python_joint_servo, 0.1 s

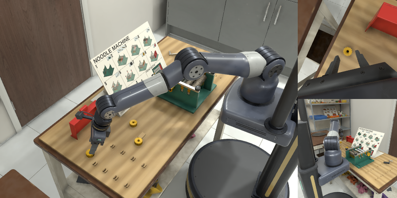R joints -50 81 23 -5 56 15, 559 561 822, 27 21 -94, 60 -80 0, 52. Torso joints 505. Base. Camera 5 1105 1791, 35 -64 -69, -87 -49 1
arm.servo_j([-0.865, 1.419, 0.401, -0.087, 0.979, 0.253])
arm.gripper.move(0.052)
torso.move(0.505)
base.move(0.000, 0.000, 0.000)

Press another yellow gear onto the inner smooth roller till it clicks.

arm.servo_j([-0.863, 1.429, 0.390, -0.087, 0.979, 0.252])
